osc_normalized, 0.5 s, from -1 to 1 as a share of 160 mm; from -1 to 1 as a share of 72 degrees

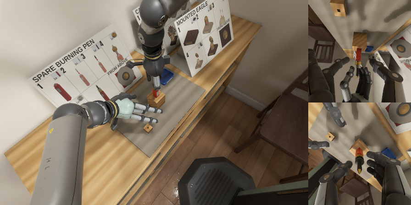R 561 -25 178, 0 -2 -100, 77 -63 1, 35, tips 0 -27 145, 23 26 147, 0 26 147, -23 26 147. L 561 74 152, 1 -76 -65, 100 2 0, 49, tips 0 34 145, 23 -102 129, 0 -33 147, -23 -103 129. Base. Camera 266 284 717, 37 -37 -85, -75 -66 -5

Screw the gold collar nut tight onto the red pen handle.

[0.004, 0.010, -0.081, 0.000, 0.000, 0.000, 0.47, 0.000, 0.013, 0.000, 0.000, -0.013, 0.000, 0.000, -0.013, 0.000, 0.000, -0.013, 0.000, -0.001, -0.001, -0.002, 0.000, 0.000, 0.000, 0.21, 0.000, 0.000, 0.000, 0.000, 0.000, 0.000, 0.000, 0.000, 0.000, 0.000, 0.000, 0.000, 0.000, 0.000, 0.000]
